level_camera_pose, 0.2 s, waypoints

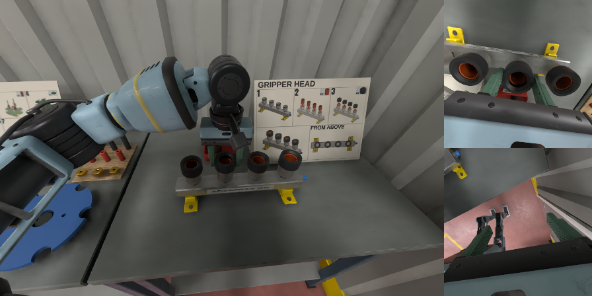R 419 139 77, 0 100 0, 99 0 -12, 110. L 9 304 292, 0 100 0, -100 0 -1, 56. Base. Head 7 41. Camera 450, 0 66 75, 100 0 0
R605535269500600500599500488110 L502576323500600500400500499056 B500500500 E500500

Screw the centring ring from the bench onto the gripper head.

L502576323500600500404500530046 B500499500 E495505
